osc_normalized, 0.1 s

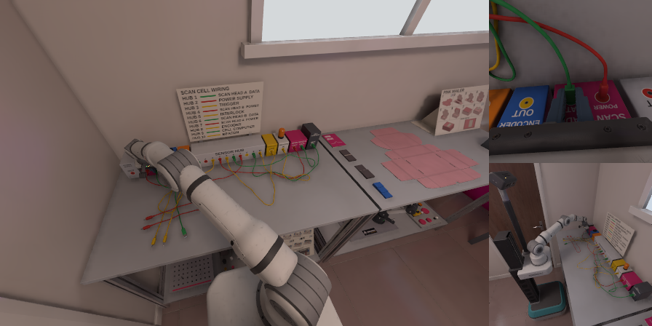R 730 446 50, 36 1 -93, -1 100 0, 14. Base. Camera 4 132 727, 70 -16 -70, -22 -97 0

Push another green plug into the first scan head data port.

[0.000, 0.000, 0.000, 0.000, 0.000, 0.000, 0.49, 0.000, 0.000, 0.000]
